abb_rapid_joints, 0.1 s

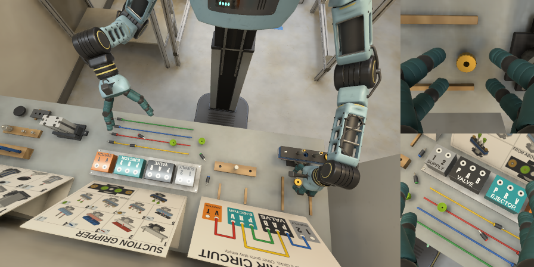R joints -12 35 22 131 59 -83 73, 447 -301 286, 58 34 -74, 50 -87 0, 112, tips 19 -66 131, 19 66 131, -19 66 131, -19 -66 131. L joints 36 32 -35 63 44 -85 11, 526 328 63, -2 0 -100, -100 0 2, 42, tips 19 29 131, 19 -29 131, -19 -29 131, -19 29 131. Torso joints 832. Base. Camera 649 -21 803, -33 -9 -94, -16 99 -4
T_ROB_R: MoveAbsJ [-11.8,34.8,22.2,131.3,58.7,-82.8,73.1], vmax, fine, tool0;
T_ROB_R: g_MoveTo 111.7;
T_ROB_R: Set_thumb [18.6,-66.0,131.1];
T_ROB_R: Set_index [18.6,65.9,131.1];
T_ROB_R: Set_middle [-18.6,65.9,131.1];
T_ROB_R: Set_ring [-18.6,-65.9,131.1];
T_ROB_L: MoveAbsJ [35.7,31.8,-34.7,62.7,43.8,-84.7,11.0], vmax, fine, tool0;
T_ROB_L: g_MoveTo 42.1;
T_ROB_L: Set_thumb [18.6,29.2,130.8];
T_ROB_L: Set_index [18.6,-29.1,130.9];
T_ROB_L: Set_middle [-18.6,-28.8,131.1];
T_ROB_L: Set_ring [-18.6,29.0,131.3];
Set_torso [831.7];
Set_base [0.0,0.0,0.0];

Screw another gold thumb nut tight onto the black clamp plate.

T_ROB_R: Set_thumb [18.6,-65.8,131.2];
T_ROB_R: Set_index [18.6,65.7,131.2];
T_ROB_R: Set_middle [-18.6,65.7,131.2];
T_ROB_R: Set_ring [-18.6,-65.7,131.2];
T_ROB_L: MoveAbsJ [35.3,30.8,-35.1,60.4,43.0,-82.1,10.6], vmax, fine, tool0;
T_ROB_L: g_MoveTo 41.8;
T_ROB_L: Set_thumb [18.4,29.3,130.9];
T_ROB_L: Set_index [18.6,-29.6,130.8];
T_ROB_L: Set_middle [-18.6,-28.5,131.0];
T_ROB_L: Set_ring [-18.6,28.6,130.6];
Set_base [-0.1,-0.1,0.0];
